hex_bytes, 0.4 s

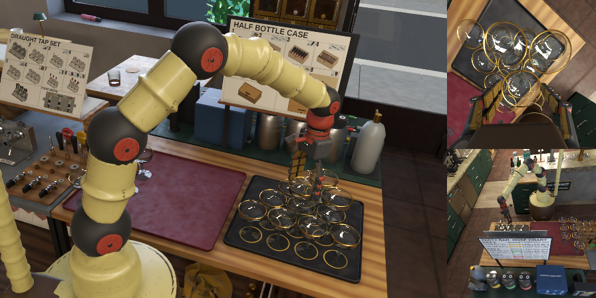R 293 702 917, 0 100 0, 38 0 -92, 89. Camera 944, 4 54 84, 100 -7 0

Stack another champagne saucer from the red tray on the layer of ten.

83980587C8008008005D5
